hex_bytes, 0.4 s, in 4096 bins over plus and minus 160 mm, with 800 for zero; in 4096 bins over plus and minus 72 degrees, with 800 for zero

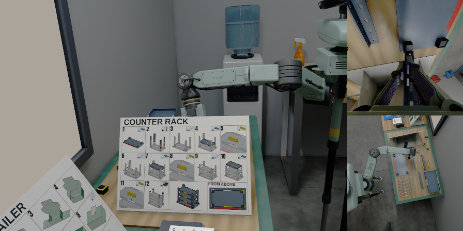R 60 513 1097, 11 90 -43, 96 -21 -20, 3. Base. Camera 627, -2 33 94, 100 7 0

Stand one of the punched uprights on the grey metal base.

89186A81889C73D793FFF800800800
